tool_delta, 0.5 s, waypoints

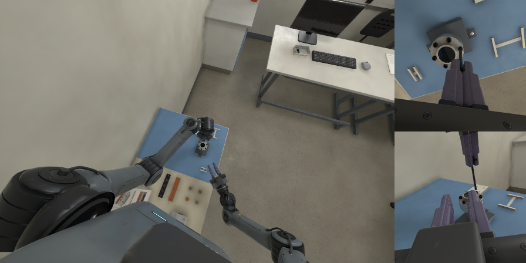R 88 832 68, -41 0 91, 91 0 41, 24. L 47 821 243, 0 100 0, 76 0 65, 4. Base. Camera 1013, 0 94 33, 100 0 0

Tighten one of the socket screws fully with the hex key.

R500500500 L493488486500500419496 B500500500
